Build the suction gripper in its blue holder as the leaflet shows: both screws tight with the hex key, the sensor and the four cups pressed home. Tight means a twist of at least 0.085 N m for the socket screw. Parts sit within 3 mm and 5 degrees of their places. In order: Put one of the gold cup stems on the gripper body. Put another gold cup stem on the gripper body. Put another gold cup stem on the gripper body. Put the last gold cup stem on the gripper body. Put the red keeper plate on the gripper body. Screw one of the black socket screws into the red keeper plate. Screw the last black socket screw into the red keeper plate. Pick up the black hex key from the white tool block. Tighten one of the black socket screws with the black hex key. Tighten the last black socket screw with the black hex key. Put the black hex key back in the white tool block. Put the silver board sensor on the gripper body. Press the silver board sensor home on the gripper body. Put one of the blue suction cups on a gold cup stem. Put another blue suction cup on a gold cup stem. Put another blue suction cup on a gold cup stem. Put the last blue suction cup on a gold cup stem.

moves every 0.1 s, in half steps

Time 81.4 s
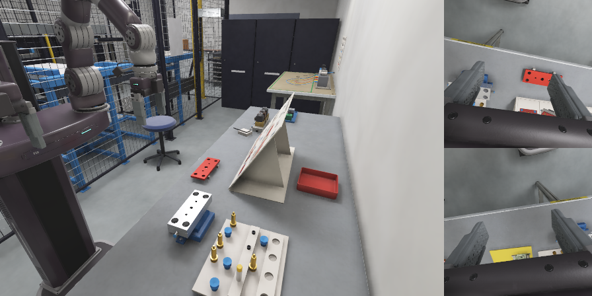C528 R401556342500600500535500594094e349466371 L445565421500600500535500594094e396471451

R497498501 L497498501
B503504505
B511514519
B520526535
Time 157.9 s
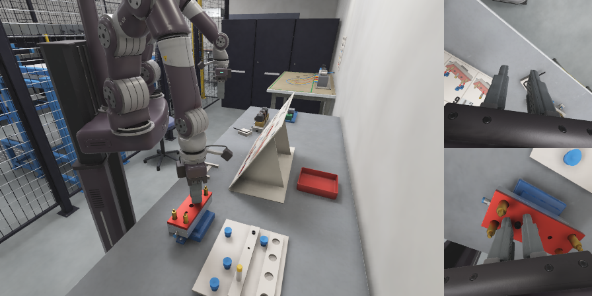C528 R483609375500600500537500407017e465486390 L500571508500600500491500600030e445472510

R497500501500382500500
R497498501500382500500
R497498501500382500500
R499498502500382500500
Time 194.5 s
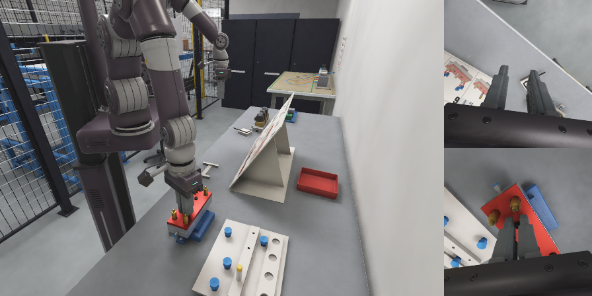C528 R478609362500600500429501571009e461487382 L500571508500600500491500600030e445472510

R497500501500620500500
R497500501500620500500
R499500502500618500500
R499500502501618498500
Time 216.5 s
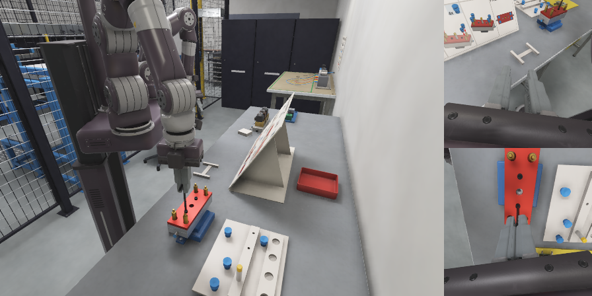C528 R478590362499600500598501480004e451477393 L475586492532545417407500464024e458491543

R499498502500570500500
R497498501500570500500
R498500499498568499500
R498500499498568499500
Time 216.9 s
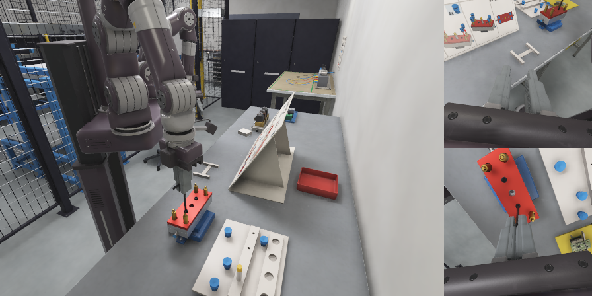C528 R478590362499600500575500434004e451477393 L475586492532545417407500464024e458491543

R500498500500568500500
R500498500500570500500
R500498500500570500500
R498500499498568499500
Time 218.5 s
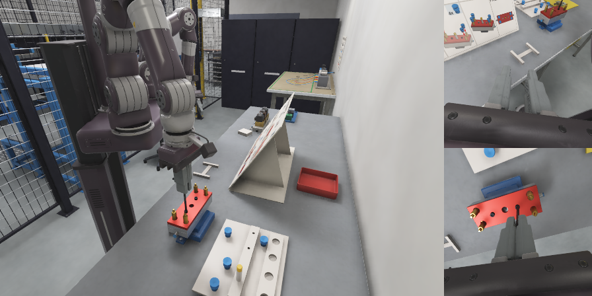C528 R478590362500600500451500413004e451477393 L475586492532545417407500464024e458491543

R499492502
R499492502
hold
hold
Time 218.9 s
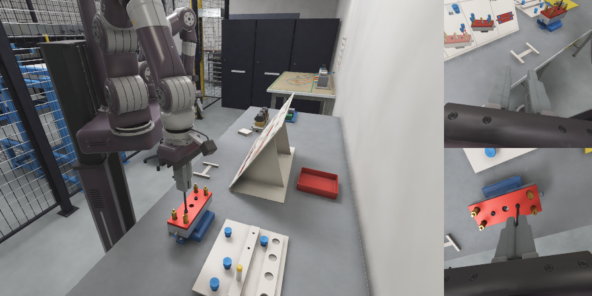C528 R478589362500600500451500413004e450476394 L475586492532545417407500464024e458491543

R498498499
hold
R498496499
R499488502500498500500
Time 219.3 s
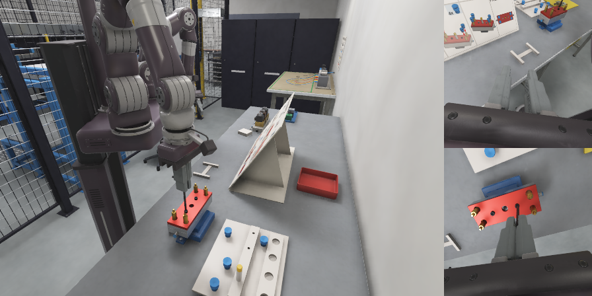C528 R478588362500600500452500413004e450476394 L475586492532545417407500464024e458491543

R499482502500494500500
R499486502500476500500
R497494501502456501500
R498496499502434501500
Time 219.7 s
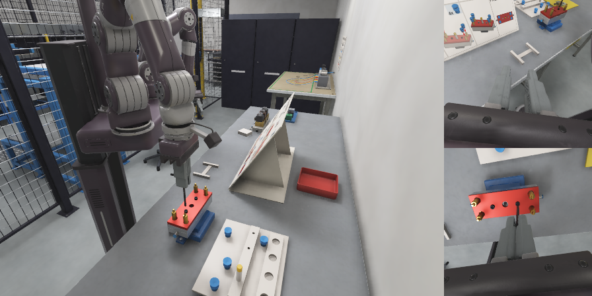C528 R478586362500600500468500405004e449475395 L475586492532545417407500464024e458491543

R498496499500414500500
R498496499500400500500
R497496501500392500500
R499496502501390498500
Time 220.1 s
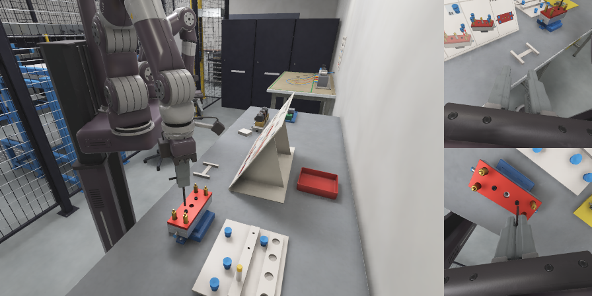C528 R478585362500600500548500412004e449475395 L475586492532545417407500464024e458491543

R499496502501390498500
R497496501500390500500
R497496501500388500500
R500496500502388501500
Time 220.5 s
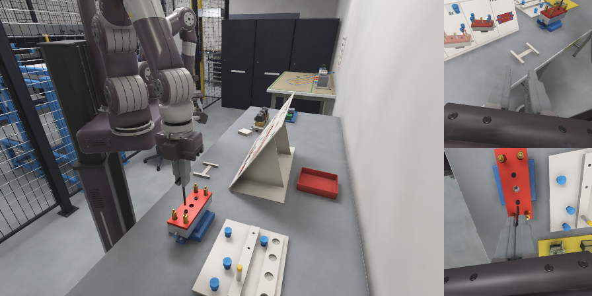C528 R478585362500600500597500476004e448475396 L475586492532545417407500464024e458491543

R498496499500388500500
R497496501500388500500
R497496501500388500500
R500494500500388500500
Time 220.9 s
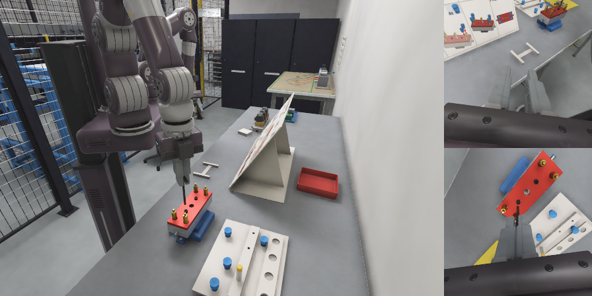C528 R478584362500600500582500557004e448474396 L475586492532545417407500464024e458491543

R500494500500390500500
R497496501500390500500
R497496501500388500500
R497496501500392500500
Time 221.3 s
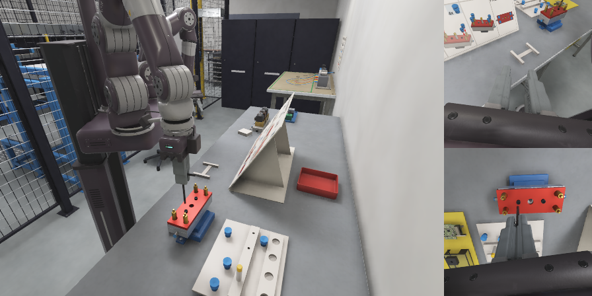C528 R477584362500600500514500599004e448474396 L475586492532545417407500464024e458491543

R498496499500402500500
R498496499500420500500
R500498500500438500500
R499498502500454500500
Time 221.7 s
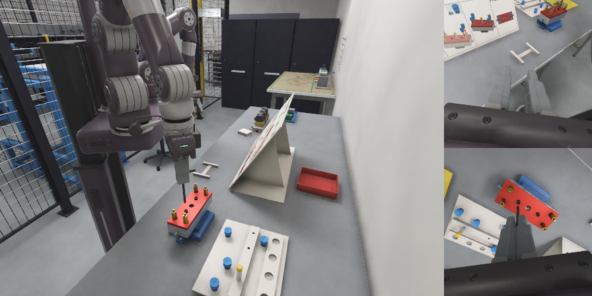C528 R478583362500600500459500591004e448474397 L475586492532545417407500464024e458491543

R497498501500468500500
R497498501498482499500
hold
R500498500500500500500
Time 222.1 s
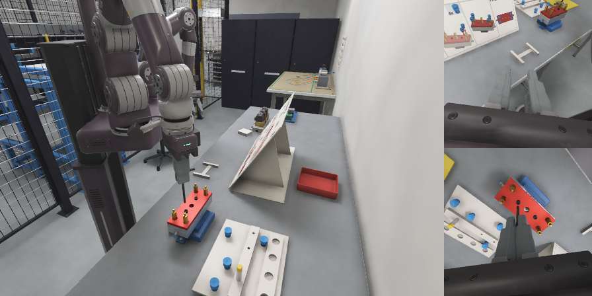C528 R477583362500600500449500586004e447474397 L475586492532545417407500464024e458491543

hold
hold
R497500501
R497504501
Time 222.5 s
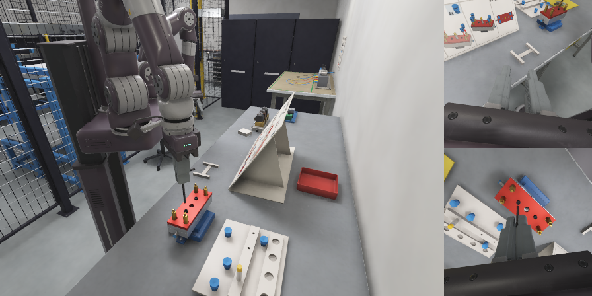C528 R477583362500600500449500586004e448474397 L475586492532545417407500464024e458491543

R497506501
R500508500
R500508500
R499510502
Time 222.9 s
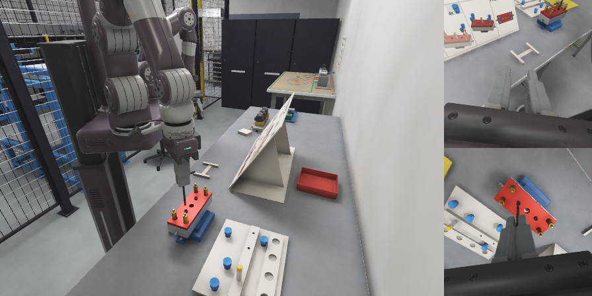C528 R478585362500600500449500586004e449475396 L475586492532545417407500464024e458491543

R497510501
R497510501
R497510501
R497508501500502500500
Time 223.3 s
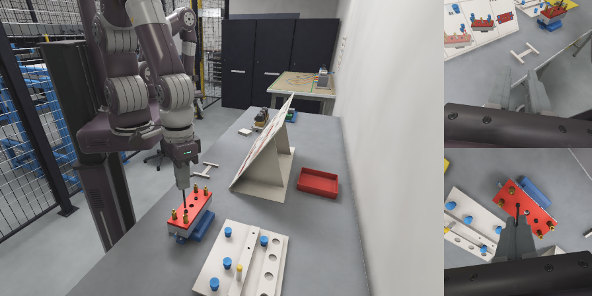C528 R477588362499600500449500586004e450476394 L475586492532545417407500464024e458491543

R500508500
R500506500
R499504502
R497502501
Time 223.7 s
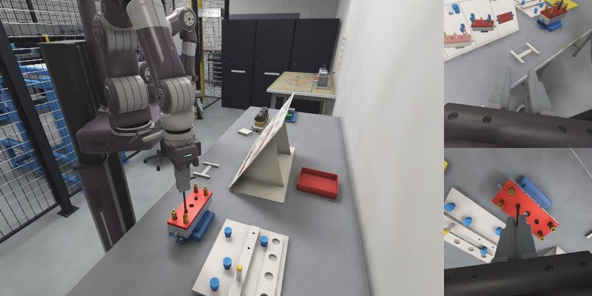C528 R477590362500600500450500587004e450476394 L475586492532545417407500464024e458491543

R497502501
R499504502
R499504502
R500504500
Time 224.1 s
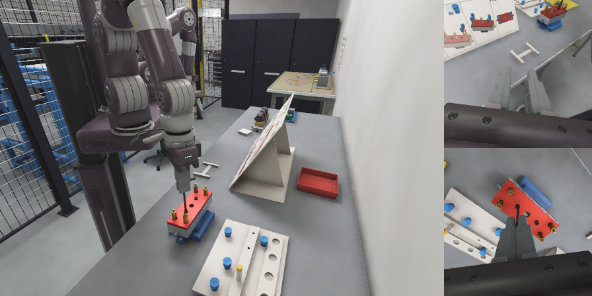C528 R477590362500600500450500587004e451477393 L475586492532545417407500464024e458491543

R498504499
hold
R497500501
hold
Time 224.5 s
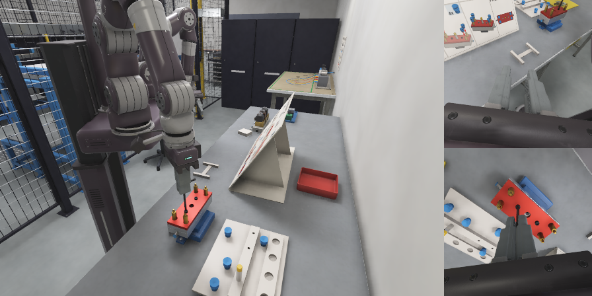C528 R477591362500600500450500587004e451477393 L475586492532545417407500464024e458491543

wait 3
R497500501
hold
hold
R496500500500528500500
R496500500500558500500
R497500501502568501500
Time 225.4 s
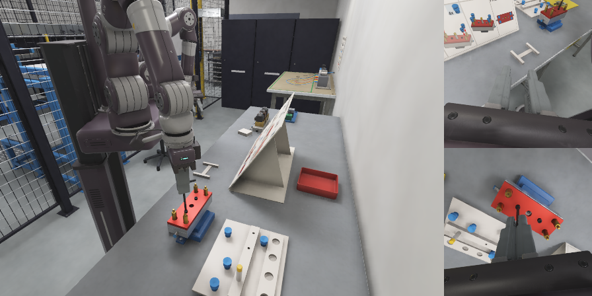C528 R477591362501600500469500595004e451477393 L475586492532545417407500464024e458491543

R497500501501568503500
R497500501499570502500
R497500503500570500500
R497500503500568500500
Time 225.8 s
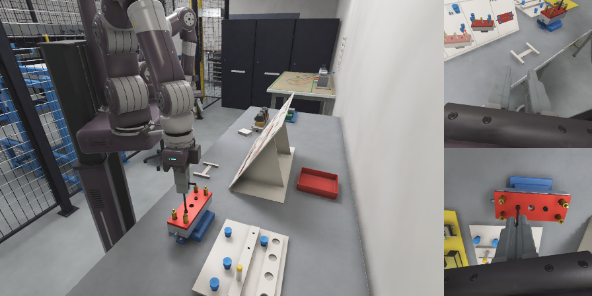C528 R477591363500600500514500599004e451477393 L475586492532545417407500464024e458491543

R497500501502568501500
R499500502502570501500
R499500502502570501500
R499500502500568500500
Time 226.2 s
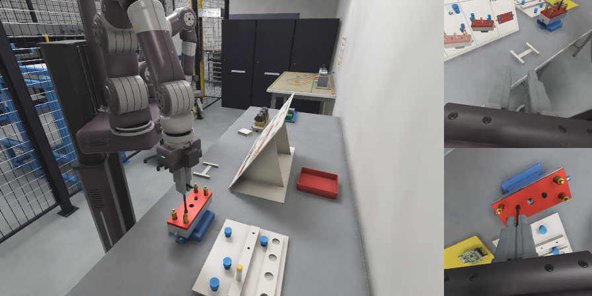C528 R477591363500600500567500574004e451477393 L475586492532545417407500464024e458491543

R497500501500568500500
R497500501500570500500
R500500500502570501500
R500500500502568501500
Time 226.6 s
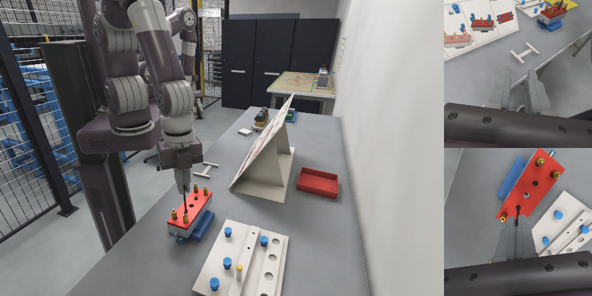C528 R477591363500600500593500537004e451477393 L475586492532545417407500464024e458491543

R498500499500568500500
R497500501498570499500
R497500501500570500500
R498500499500568500500
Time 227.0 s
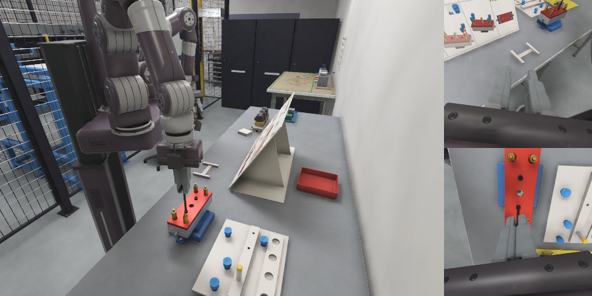C528 R478591363500600500598500480004e451477393 L475586492532545417407500464024e458491543

R498500499500568500500
R498500499499568502500
R498500499499570502500
R498500499500570500500
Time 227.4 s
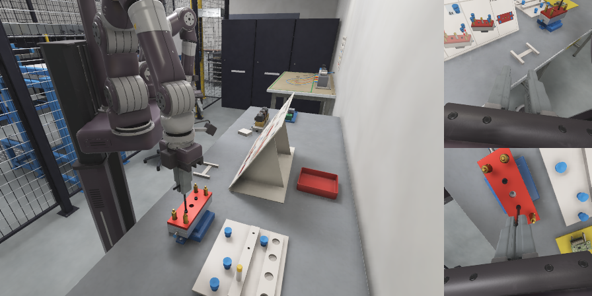C528 R478591363500600500575500434004e451477393 L475586492532545417407500464024e458491543

R498500499500568500500
R498500499499568502500
R498500499499570502500
R498498499500570500500
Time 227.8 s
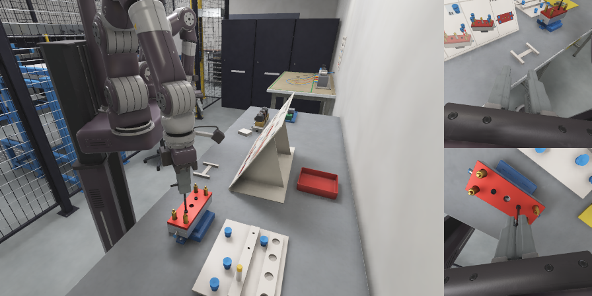C528 R478591363500600500532500405004e451477393 L475586492532545417407500464024e458491543

R496498498500566500500
R498498499500550500500
R499498502500478500500
hold
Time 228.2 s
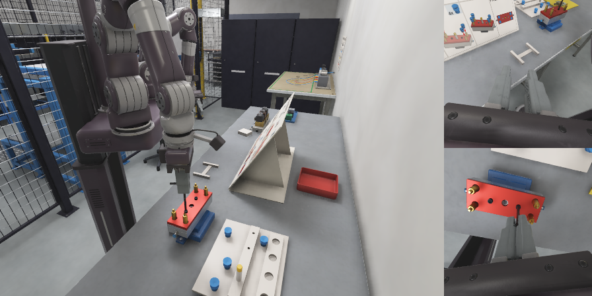C528 R478591363500600500510500401004e451477393 L475586492532545417407500464024e458491543

hold
hold
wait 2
R498494499
R498492499
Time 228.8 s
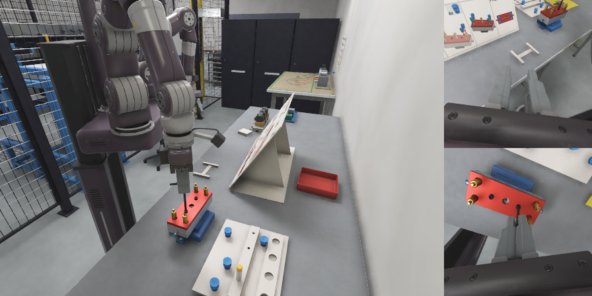C528 R478591363500600501517501401004e451477393 L475586492532545417407500464024e458491543

R499492502
R499494502
hold
hold
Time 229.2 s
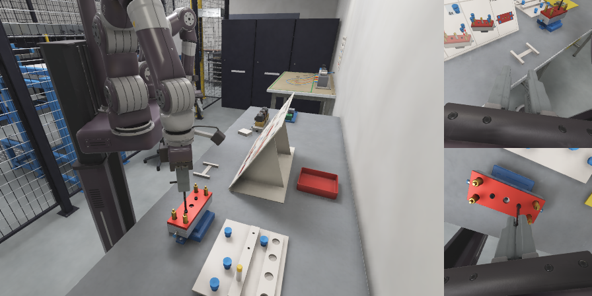C528 R478590363500600501517501401004e451476393 L475586492532545417407500464024e458491543

R498484499
R498470499500498500500
R499466502500488500500
R500472504500474500500
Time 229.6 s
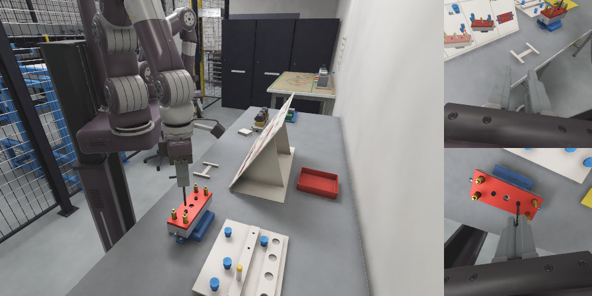C528 R478586363500600500519500402004e448474396 L475586492532545417407500464024e458491543

R500482504500452500500
R502492505500430500500
R503498508500410500500
R504500511500396500500
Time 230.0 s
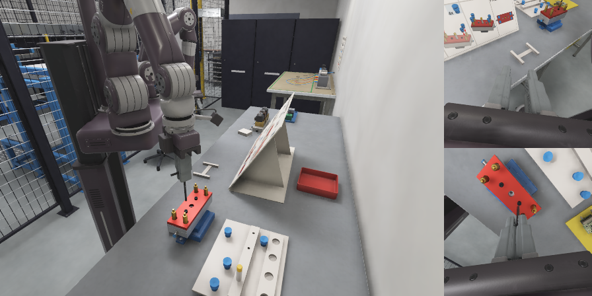C528 R478583364500600500558500418004e447473398 L475586492532545417407500464024e458491543

R504500511500388500500
R502498510500386500500
R502498510503388499500
R502498510502388501500
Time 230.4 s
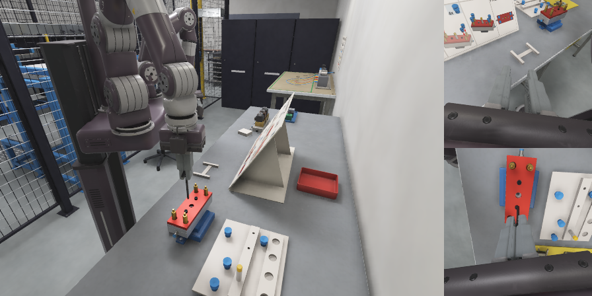C528 R479583366500600501600500498004e448473399 L475586492532545417407500464024e458491543

R504498511500386500500
R504498511500386500500
R502498510501386498500
R502498510501386498500
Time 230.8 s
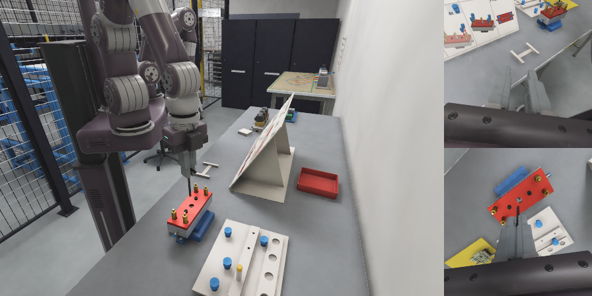C528 R480583368500600500575500567004e448473400 L475586492532545417407500464024e458491543

R502500510500386500500
R502500510498386499500
R502500510500386500500
R504498511500386500500
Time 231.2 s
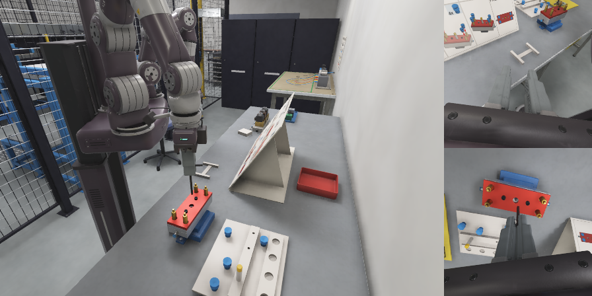C528 R481583370500600500488500599004e448473401 L475586492532545417407500464024e458491543

R504498511500386500500
R502498510501386498500
R502498510501386498500
R502498510498386499500
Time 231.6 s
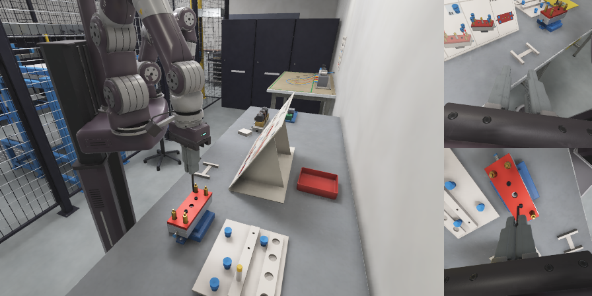C528 R482583372500600501417500556004e448473402 L475586492532545417407500464024e458491543

R502500510498392499500
R503500508501404498500
R502498505501424498500
R500498504500442500500
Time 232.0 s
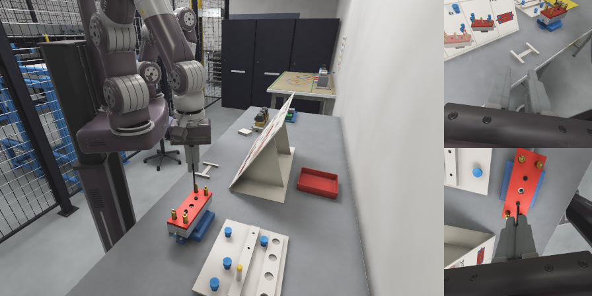C528 R483583374501600500401501488004e448473402 L475586492532545417407500464024e458491543

R500502504500460500500
R501504503500476500500
R500502500500488500500
hold
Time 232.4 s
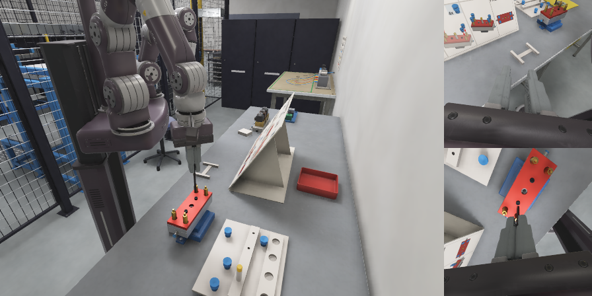C528 R483584375500600500406500467004e449473402 L475586492532545417407500464024e458491543

hold
hold
R499502502500498500500
R499506502500496500500
R500508500500496500500
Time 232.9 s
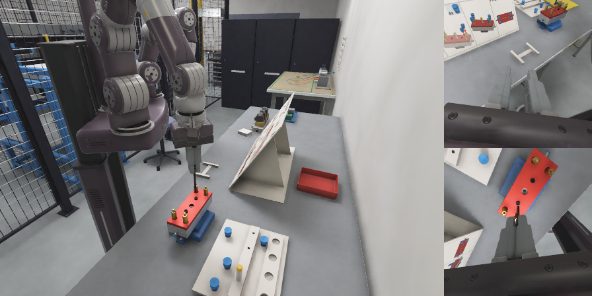C528 R483584375500600500406500465004e449473402 L475586492532545417407500464024e458491543

R497508501500496500500
R497508501500494500500
R499510502498494499500
R499510502498494499500
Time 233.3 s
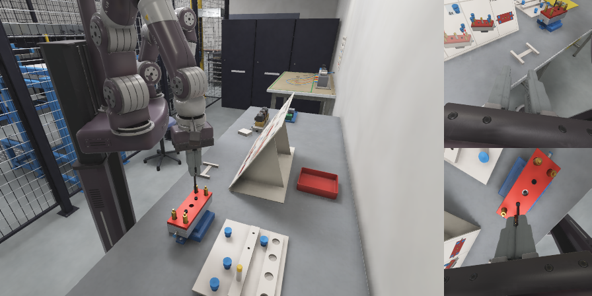C528 R483587375500600500408500462004e450474401 L475586492532545417407500464024e458491543

R497508501500494500500
R498508499
R498508499501496498500
R499506502
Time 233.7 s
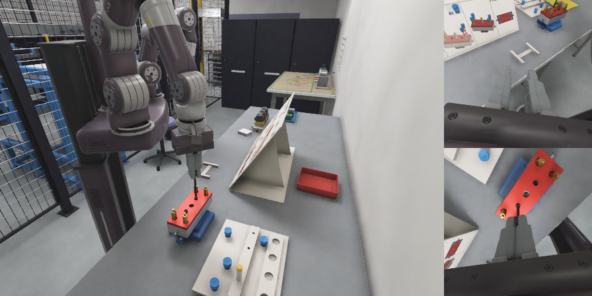C528 R483589375500600500409500458004e451475400 L475586492532545417407500464024e458491543

R497504501
R497502501
R498502499
R500504500
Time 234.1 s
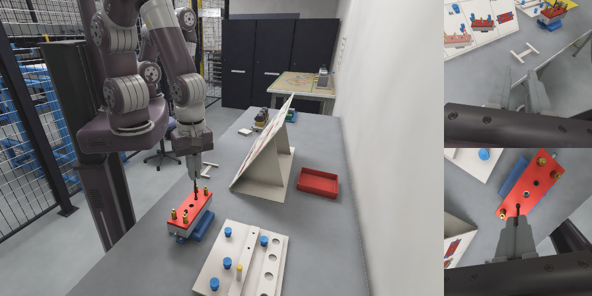C528 R483590375501600500409501458004e452475400 L475586492532545417407500464024e458491543

R500504500
R497504501
R498504499
hold
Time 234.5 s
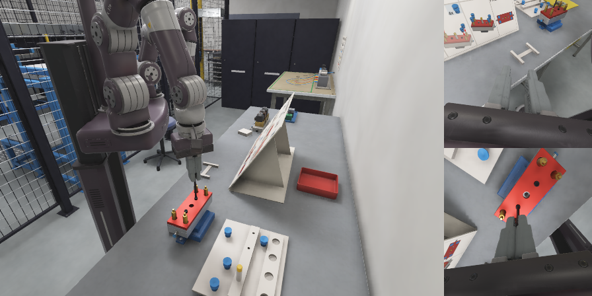C528 R483591375501600500409501458004e453476399 L475586492532545417407500464024e458491543

R500500500
hold
R498498499
hold
